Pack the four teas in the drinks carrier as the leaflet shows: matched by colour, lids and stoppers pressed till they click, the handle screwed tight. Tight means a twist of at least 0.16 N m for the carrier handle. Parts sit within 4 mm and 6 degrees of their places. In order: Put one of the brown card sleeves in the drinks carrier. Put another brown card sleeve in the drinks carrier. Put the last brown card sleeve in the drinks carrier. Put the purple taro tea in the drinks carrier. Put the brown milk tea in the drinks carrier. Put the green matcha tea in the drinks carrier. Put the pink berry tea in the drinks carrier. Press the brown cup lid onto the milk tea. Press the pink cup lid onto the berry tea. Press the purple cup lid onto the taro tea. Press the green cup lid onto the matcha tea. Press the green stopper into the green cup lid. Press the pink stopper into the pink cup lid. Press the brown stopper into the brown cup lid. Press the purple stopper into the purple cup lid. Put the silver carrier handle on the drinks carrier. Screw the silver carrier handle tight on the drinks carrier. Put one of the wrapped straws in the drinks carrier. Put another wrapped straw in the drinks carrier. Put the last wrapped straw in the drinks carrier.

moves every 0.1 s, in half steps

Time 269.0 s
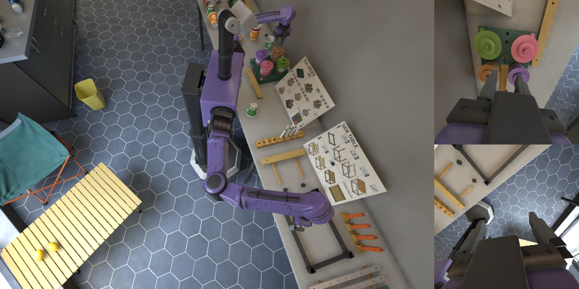C566 R571710268500600500484500401094e498688290 L601748551500600500401500486040e519713555

L502496365500534500503
L502506353500538500500
L501510350499540502493
L500512348499540502500
L501512346499538502496
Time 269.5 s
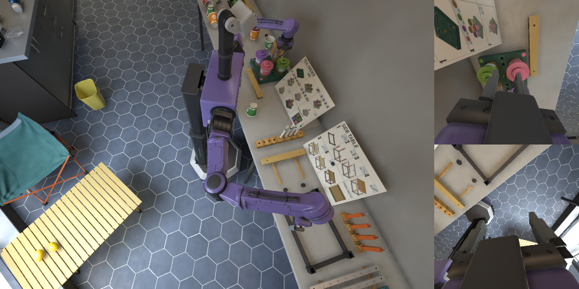C566 R571710268500600500484500401094e498688290 L601749523500600501401500512033e525710556

L501512346497538501500
L501512346498538499500
L501512346498540499500
L500512348498540499495
L501512346497540501500
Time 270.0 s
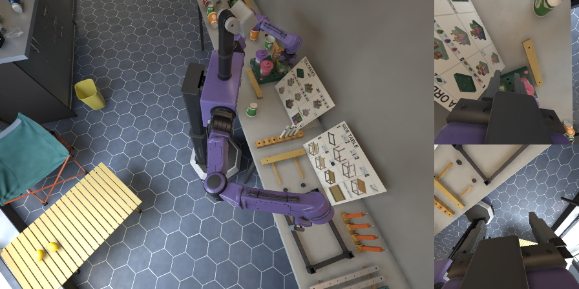C566 R571710268500600500484500401094e498688290 L602751493500600501407500537028e541700553

L501512346497540501500
L501512346497540501500
L501512346498540499496
L501512346498540499500e611456407
L501512346498538499500e607464395
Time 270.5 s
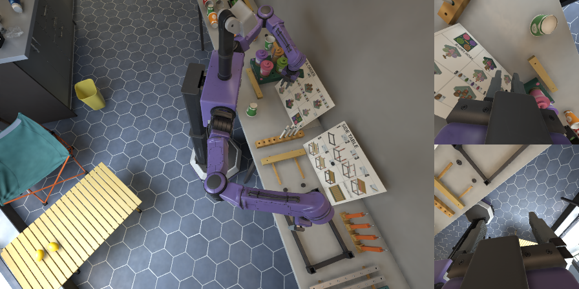C566 R571710268500600500484500401094e498688290 L602753463500600501421499561024e563688539

L501512346498538499500e600474387
L501512346497540501500e592484380
L502512344497540501500e583490372
L502512344496540500503e572500371
L502512344497540498500e562504365
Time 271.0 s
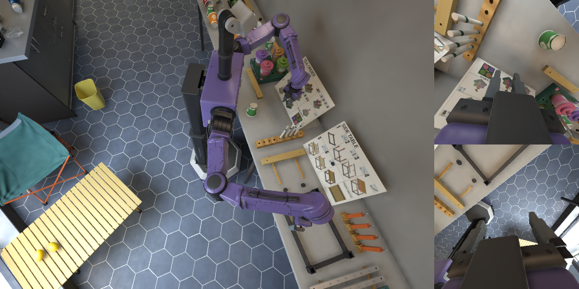C566 R571710268500600500484500401094e498688290 L603756433499600501440499580027e582684515

L502512344497538498496e551510363
L501512346498538499500e540516362
L502512353498536499500e530522365
L501510374498532499500
L501508402497524498500
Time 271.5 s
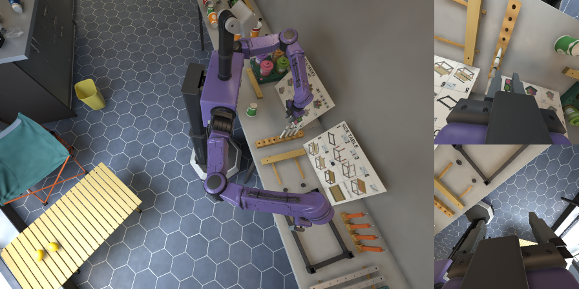C566 R571710268500600500484500401094e498688290 L603758405500600501461499592023e590687488

L501506438497516498500
hold
hold
hold
hold
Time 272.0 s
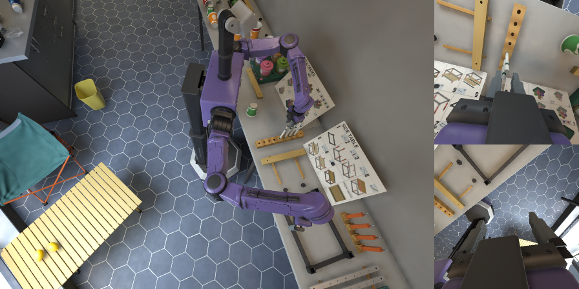C566 R571710268500600500484500401094e498688290 L603759400500600500466500594023e590688481

hold
hold
hold
L499516502
L499532502
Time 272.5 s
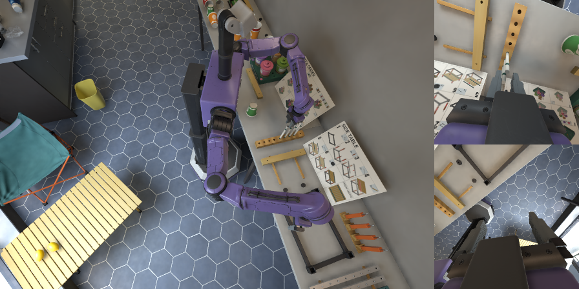C566 R571710268500600500484500401094e498688290 L603760399500600500465500594023e590688481

L499546502
L499554502e506534494
L500554500
L499550502
L499534502
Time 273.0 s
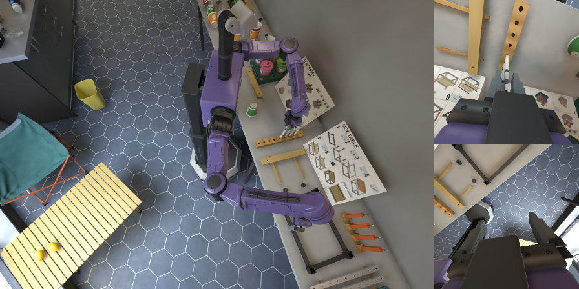C566 R571710268500600500484500401094e498688290 L603770400500600500465500594023e591694480

hold
hold
L500502500500500500485
hold
hold
hold
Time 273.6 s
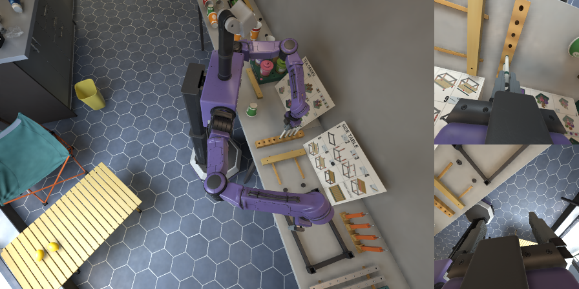C566 R571710268500600500484500401094e498688290 L603771400500600500465500594012e591695480

L502498501500500500496
L502482501
L500462500
L500438500
L497422501e494462506
L499420502
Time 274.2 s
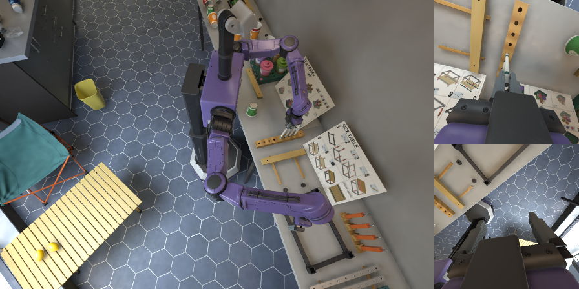C566 R571710268500600500484500401094e498688290 L603763400500600500465500594011e590690481

L499430502
L500452500
hold
hold
hold
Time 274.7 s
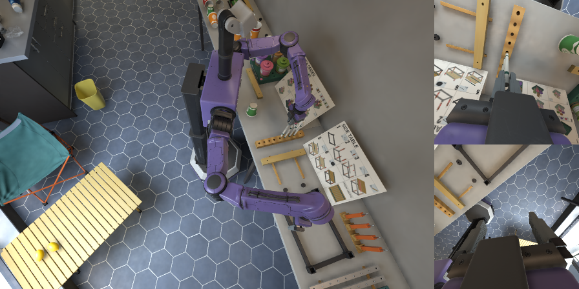C566 R571710268500600500484500401094e498688290 L603754400500600500465500594011e590686482

hold
hold
L501496522500498500500
L503490548500494500500
L505482584500488500500e493486581
L503476615500484500500e484484608
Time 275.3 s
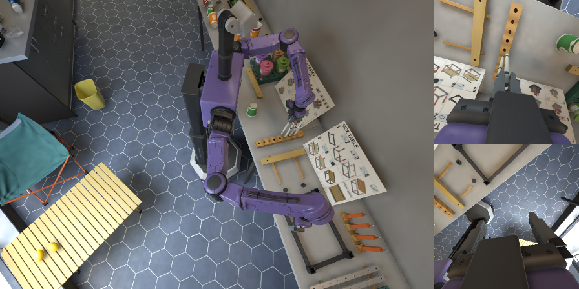C566 R571710268500600500484500401094e498688290 L603753403500600500464500593011e589684487

L503472635500480500500e474486626
L500470648502480501500e461486637
L500468652502478501500e449488637
L497468653502478501500e438494635
L495468652501478503500e427498631
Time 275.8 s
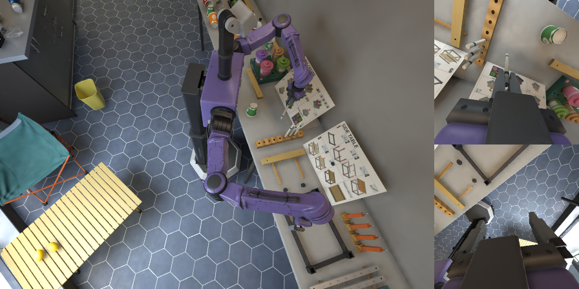C566 R571710268500600500484500401094e498688290 L604747433501600499450501587011e581682514

L495470652501478503500e419508624
L493470653502478501500e411516619
L492470655502480501500e404526611
L490470654503480502500e400536602
L488470653503478502500
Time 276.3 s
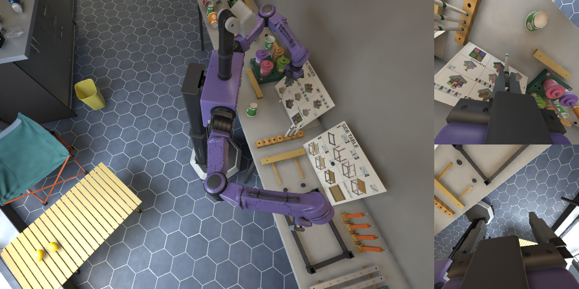C566 R571710268500600500484500401094e498688290 L603741463501600499438501579011e563685538

L487468652502478501500
L484468652502478501500
L481470653502478501500
L481470653502478501500
L479470652503478502500
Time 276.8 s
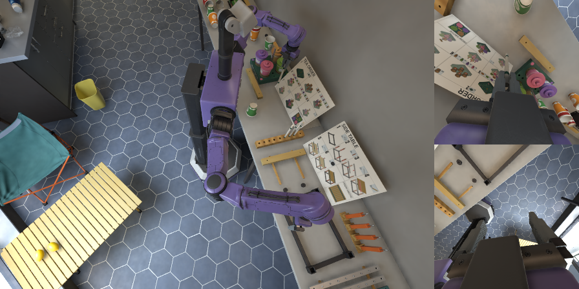C566 R571710268500600500484500401094e498688290 L600734493501600499427502568011e542697552

L479470652503480502500
L478470651501480503500
L475470652502478501500
L474470653502478501500
L472472652502478501500e433516505
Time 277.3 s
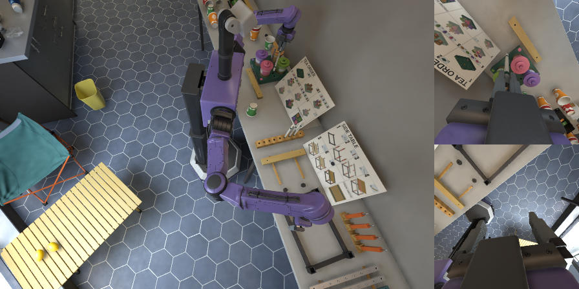C566 R571710268500600500484500401094e498688290 L595728522501600499418501557011e526709555

L469478653502478501500e434500503
L467484654502478501500e436484503
L466490656503478502500e442482501
L464494655503478502500e447482500
L462496654502478501500e457482498
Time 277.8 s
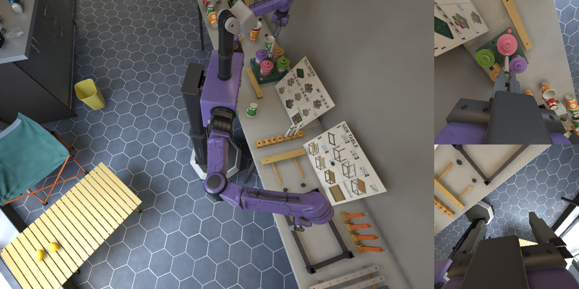C566 R571710268500600500484500401094e498688290 L589725552500600499410500544011e514708556

L466500651503478499500e464480498
L481512641503478499500e488480500
L502532626503480499500e511488502
L525566600503484499500e522504501
L540598574503488499500
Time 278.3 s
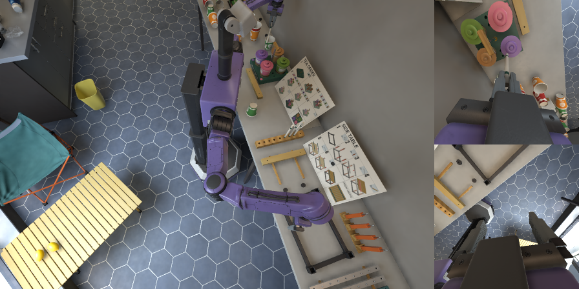C566 R571710268500600500484500401094e498688290 L587729578500600499405500531011e512705556

L542624552503490499500
L534632533
L522620522
L514594512
L507560508
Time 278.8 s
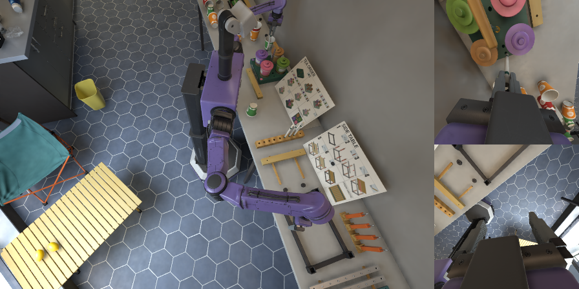C566 R571710268500600500484500401094e498689291 L593752585500600499404500527011e515708556

hold
hold
hold
L500502500
hold
L500502500
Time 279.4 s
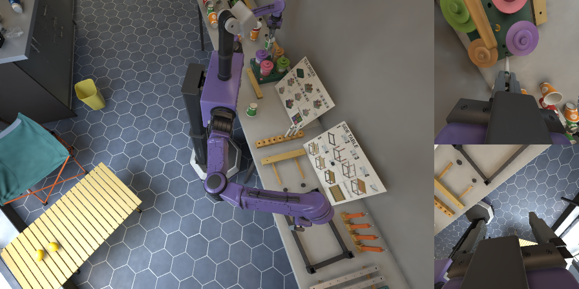C566 R571710268500600500484500401094e498689291 L594756586500600500404500527011e515709556

L502514501
L503526502
L503534502500498500500
L502536501
L502542501
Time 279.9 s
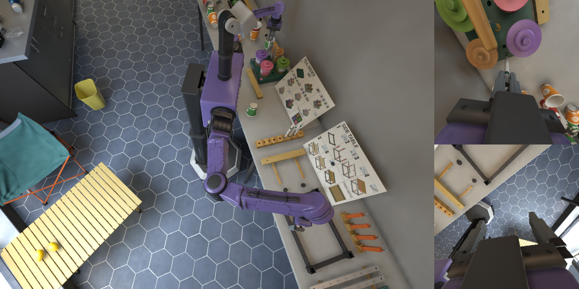C566 R571710268500600500484500401094e498689291 L594761586500600500404500526011e516709556

L500548500
L500550500
L500548500
L500534500
L500520500
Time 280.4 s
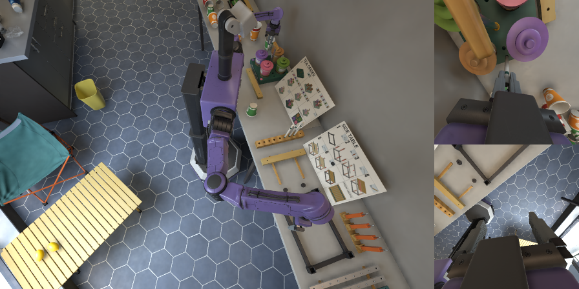C566 R571710268500600500484500401094e498689291 L594770586500600500403500526011e516710556

hold
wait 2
L500500500500500500514
L500500500500500500512
hold
hold
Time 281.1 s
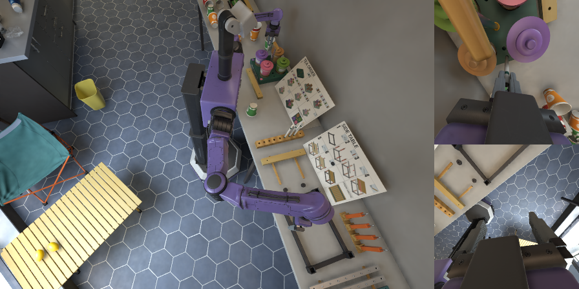C566 R571710268500600500484500401094e498689291 L594771586500600500404500526011e516710556

hold
hold
hold
hold
L500480500
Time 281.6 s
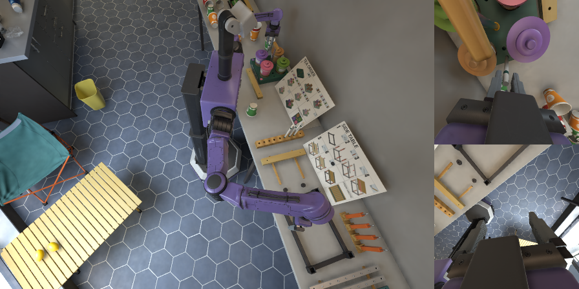C566 R571710268500600500484500401094e498689291 L594771586500600500404500526023e516710556

L500456500
L500418493500502500500
L501392482500504500500
L505388452500508500500
L507402419500514500500
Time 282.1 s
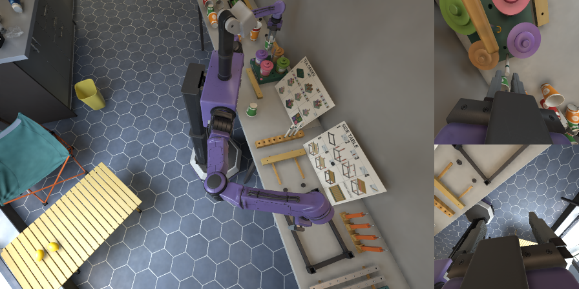C566 R571710268500600500484500401094e498689291 L594756583501600500404501528023e515709556

L510432386501518503500
L512462366501522503500
L512482355499524502500
L513494348499526502500
L513500346497526501500
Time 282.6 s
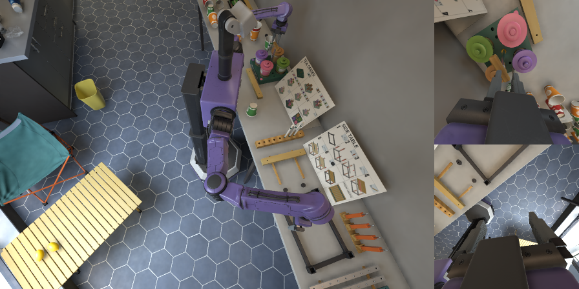C566 R571710268500600500484500401094e498689291 L597747558501600501409500541023e514708556

L513504346497526501500
L513508346499524502500
L513510346499524502500
L514512344499526502500
L513512346497526501500
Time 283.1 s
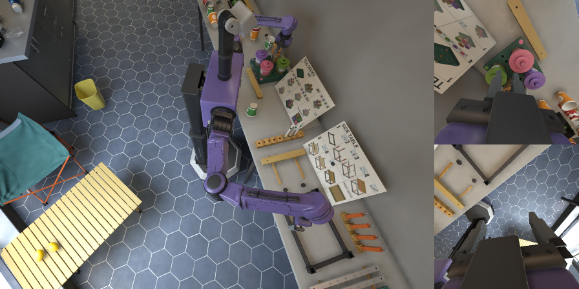C566 R571710268500600500484500401094e498689291 L600748528500600501417499556023e522706556

L513512346498526499500
L513512346498526499500
L513512346498524499500
L513512346497524501500
L511512345497524501500
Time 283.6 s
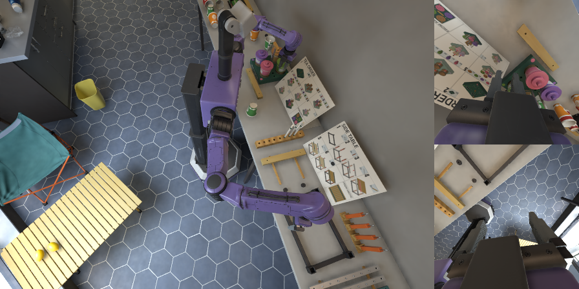C566 R571710268500600500484500401094e498689291 L603751498500600501428500569023e540702553

L513512346498526499500
L513512346498526499500
L513512346498526499500
L513512346498524499500
L513512346500524500500e613486404
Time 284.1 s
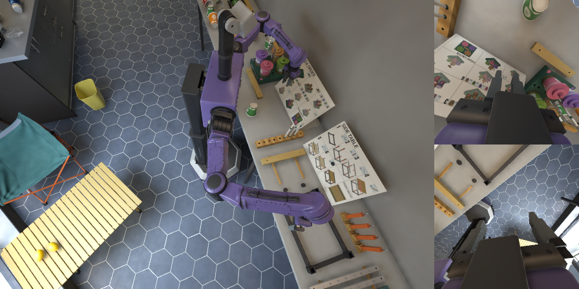C566 R571710268500600500484500401094e498689291 L605753468500600501441500581023e563697541

L513512346500526500500
L514512344498526499500
L514512344498526499500
L511514345497524501500e576506373
L511514345497524501500e565510367
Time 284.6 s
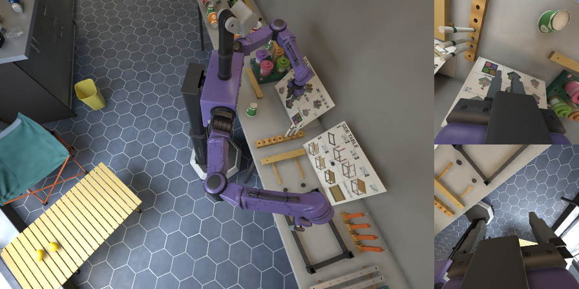C566 R571710268500600500484500401094e498688290 L608755438500600501455499589023e583695518

L511512345498524499500e554514363
L512512347498526499500e542512358
L511512352498524499500e530516365
L510510374498520499500
L508510403498516499500
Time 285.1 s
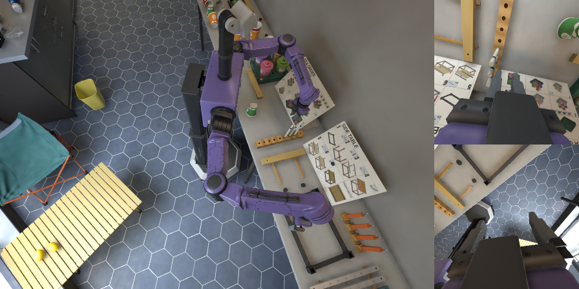C566 R571710268500600500484500401094e498688290 L611758410499600501470499595023e591698490

L504506440
hold
hold
hold
hold
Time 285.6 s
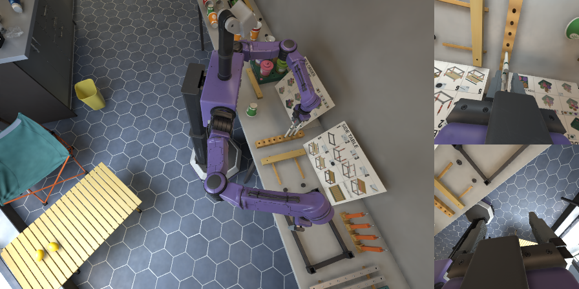C566 R571710268500600500484500401094e498688290 L611759402500600501474499597023e591698483

L499500497
L499502497
L499516497
L498532499
L498546499
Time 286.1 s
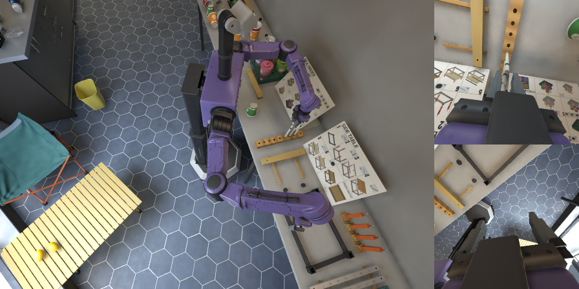C566 R571710268500600500484500401094e498688290 L611760402500600500474500597023e592699483

L498554499e503534499
L500554500
L500550500
L499534502
hold
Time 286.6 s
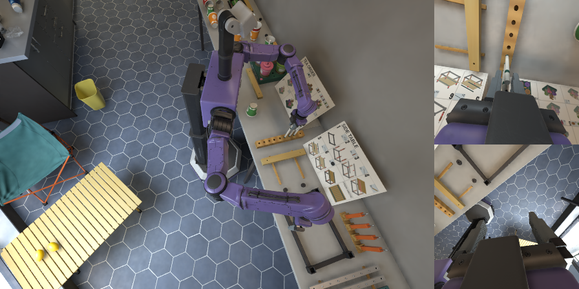C566 R571710268500600500484500401094e498689291 L611770401500600501474499597023e592705482

L499508502
L500502500498500499485
hold
L500500500
hold
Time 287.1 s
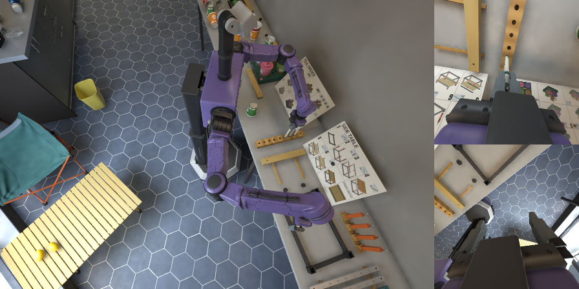C566 R571710268500600500484500401094e498689291 L611771402500600500474500597011e592705483

L500498500500500500496
L500482500
L500462500
L500438500e500468504
L498422499e499464506
L500420500
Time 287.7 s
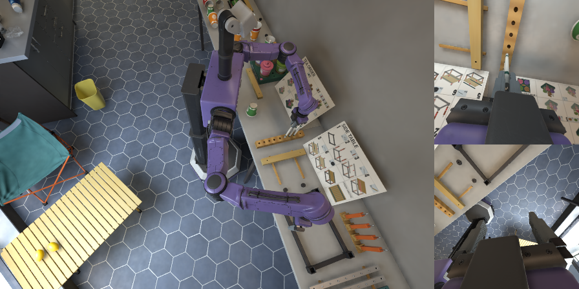C566 R571710268500600500484500401094e498688290 L611763402500600500474500597011e592701483

L500430500
L499452502
hold
L500488500
hold
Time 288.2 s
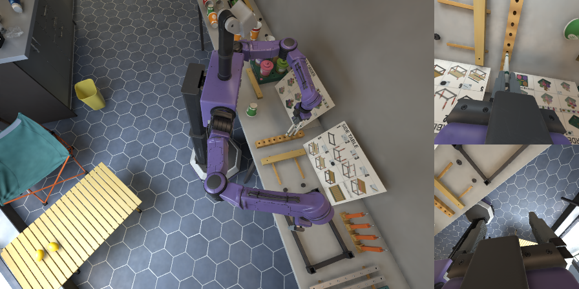C566 R571710268500600500484500401094e498688290 L611754402500600500474500597011e591696483

hold
hold
L498496520500494500500
L496492544500488500500
L493484581500478500500e493482577
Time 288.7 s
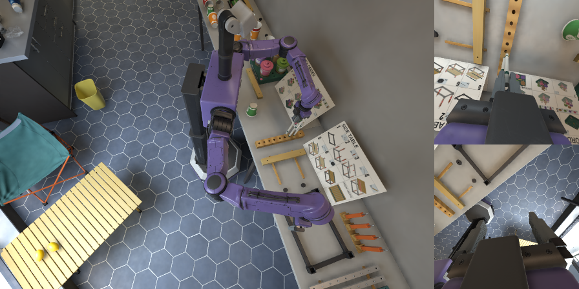C566 R571710268500600500484500401094e498688290 L611753405501600500471500596011e591695486

L488476609500468500500e484480608
L485472630499462502500e474476621
L484470641501458503500e462476630
L482468647501456503500e450476631
L482468647502454501500e439482629
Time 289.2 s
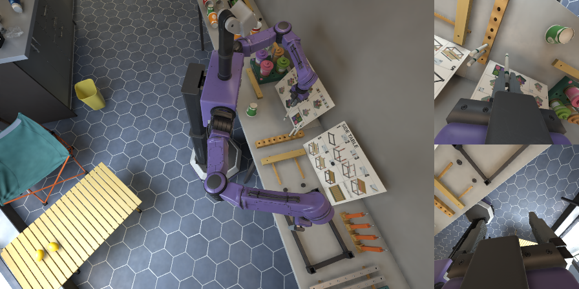C566 R571710268500600500484500401094e498688290 L608748431501600499447501585011e586691509

L480468648502454501500e429488627
L480470648502456501500
L480470648501456503500
L480470648501456503500
L478468647501456503500
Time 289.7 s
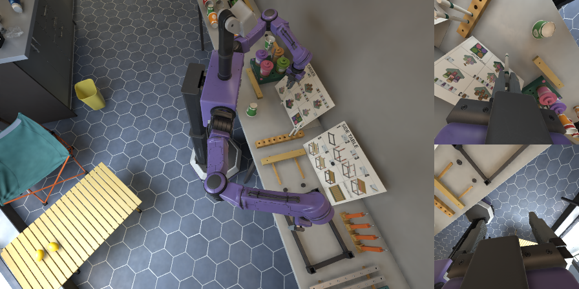C566 R571710268500600500484500401094e498688290 L605742460501600499424501565011e570689534

L476468646503456502500
L476468646503454502500
L476470646502454501500
L476470646501456503500
L476470646501456503500
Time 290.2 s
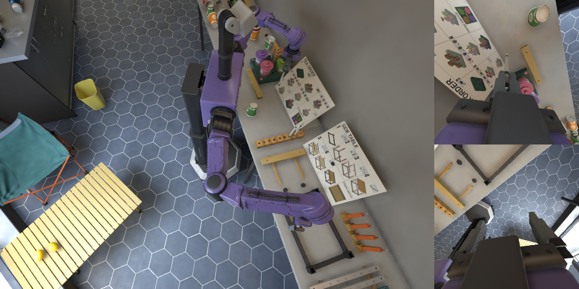C566 R571710268500600500484500401094e498688290 L600735488501600499408501539011e548695550

L476470646501456503500
L475470647502456501500
L475470647502456501500
L475470647502454501500
L473470646502454501500e428530509
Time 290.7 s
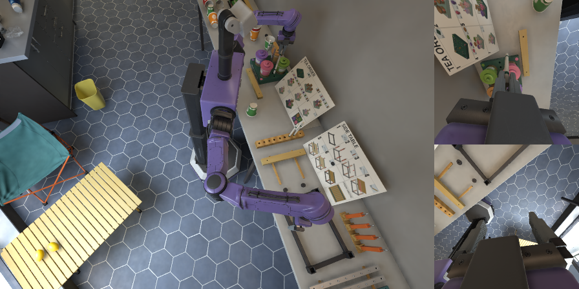C566 R571710268500600500484500401094e498688290 L595729517501600499400501509011e529706555

L473472646502454501500e433516505
L472478648502456501500e434502503
L471482650502456501500e435492502
L469490650502454501500e440482500
L469494650502454501500e445478499
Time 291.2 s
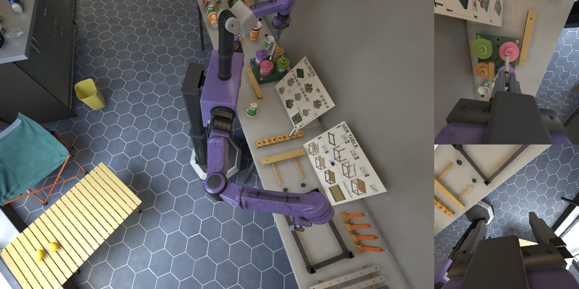C566 R571710268500600500484500401094e498688290 L590725545500600499402500479011e516707556

L471498650502454501500e454472499
L481502649502454501500e472476500
L508518634502456501500e505484503
L535538615503458499500
L550570586503466499500
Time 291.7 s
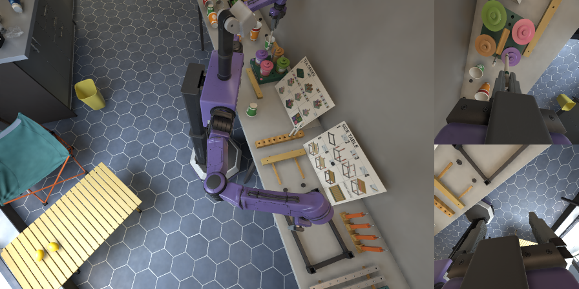C566 R571710268500600500484500401094e498689290 L590729571500600499413499451011e513703556

L551598559503474499500
L536620537
L520628518
L507614508
L502592504
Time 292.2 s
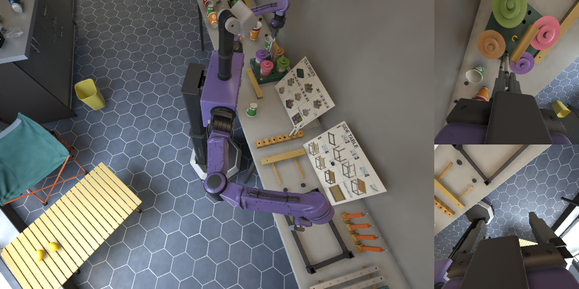C566 R571710268500600500484500401094e498688290 L596751577500600500418500443011e516706556

L501558503
L500532500
hold
hold
L500500500
hold
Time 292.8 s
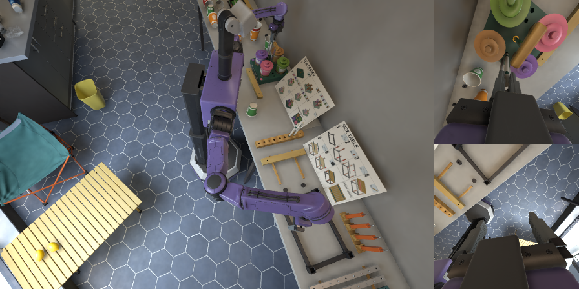C566 R571710268500600500484500401094e498688290 L596757577500600500418500443011e515707556

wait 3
L501500498
hold
hold
L499512502
L499524502
L498532503
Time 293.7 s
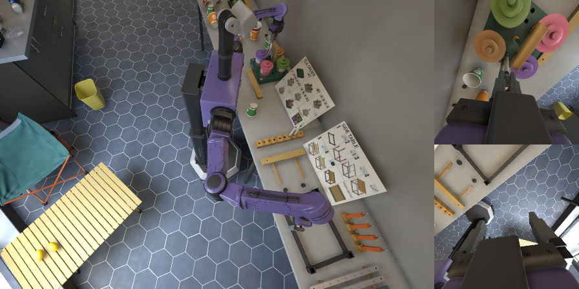C566 R571710268500600500484500401094e498688290 L596758577500600500418500443011e515707556

L499536502
L499542502
L500548500
L500550500
L500548500
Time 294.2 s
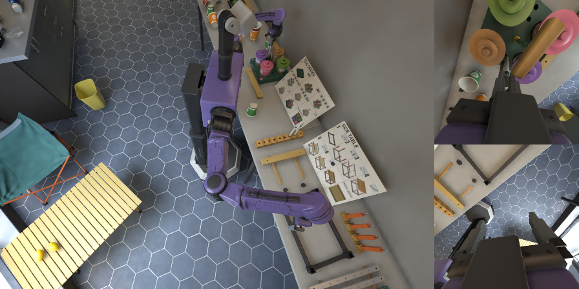C566 R571710268500600500484500401094e498688290 L596766577500600500418500443011e515708556

L500534500
L500520500
L500508500
hold
hold
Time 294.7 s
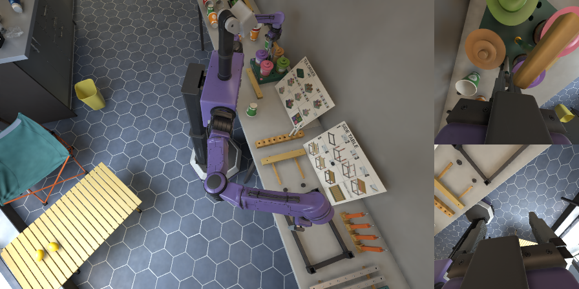C566 R571710268500600500484500401094e498688290 L596771577500600500418500443011e515708556

L500500500500500500514
L500500500500500500512
hold
hold
hold
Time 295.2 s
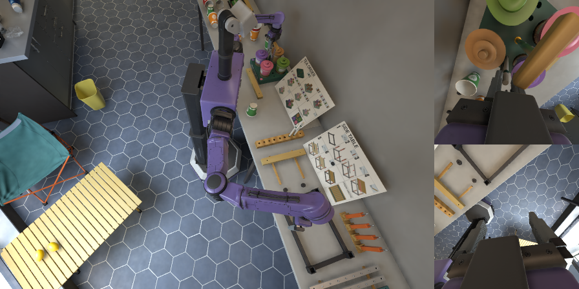C566 R571710268500600500484500401094e498688290 L596771577500600500418500443023e515708556

hold
hold
L500480500
L500454500
L500418500
